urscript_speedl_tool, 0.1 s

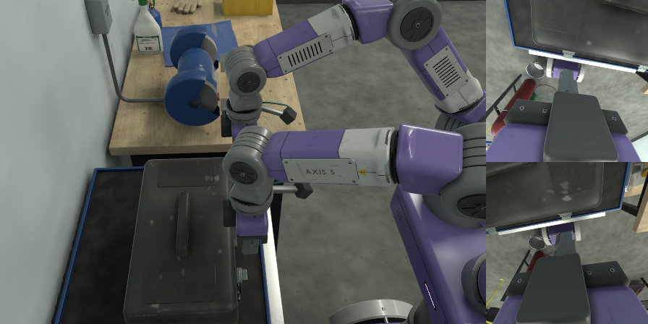R 5 674 688, 0 100 0, -5 0 100, 0. L 16 674 465, 0 100 0, -5 0 100, 0. Camera 1882, 0 70 71, 100 -1 0

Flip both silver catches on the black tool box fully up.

speedl(in_tool([0.000, 0.000, 0.000, 0.00, 0.00, 0.00]), a=5) # right
rq_move(255) # right
speedl(in_tool([0.000, 0.000, 0.000, 0.00, 0.00, 0.00]), a=5) # left
rq_move(254) # left
